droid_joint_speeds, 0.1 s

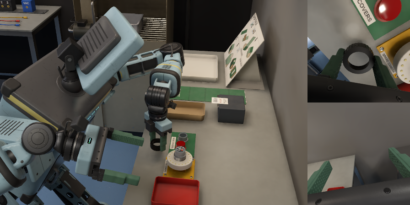R joints 36 101 35 128 -96 47 43, 490 -327 379, 92 29 -26, 28 -96 -6, 110. L joints 133 40 -95 129 -81 86 142, 382 138 51, 0 -1 -100, 82 -58 0, 54. Torso joints 348. Camera 731 -885 896, -29 80 -52, 94 33 -1

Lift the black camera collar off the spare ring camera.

[0.00, 0.00, 0.00, 0.00, 0.00, 0.00, 0.00, 0.00, -0.17, -0.02, -0.14, -0.01, -0.25, -0.11, -0.07, 0.60, 0.000]
